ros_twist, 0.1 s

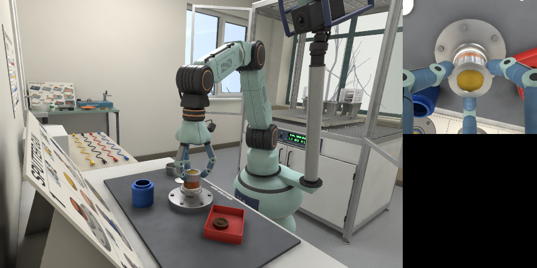R 456 156 99, -1 0 -100, 22 98 -1, 45, tips 0 -30 145, 28 15 146, -26 15 146. Base. Camera 811 653 351, -59 -77 -23, -80 60 5

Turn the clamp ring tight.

twist: {linear: {x: 0.004, y: 0.001, z: -0.001}, angular: {x: -0.03, y: -0.03, z: -2.01}}
gripper: {position: 0.030}
thumb: {thumb_x: 0.000, thumb_y: 0.000, thumb_z: 0.000}
index: {index_x: 0.000, index_y: 0.000, index_z: 0.000}
middle: {middle_x: 0.000, middle_y: 0.000, middle_z: 0.000}
cmd_vel: {linear: {x: 0.000, y: 0.000}, angular: {z: 0.00}}
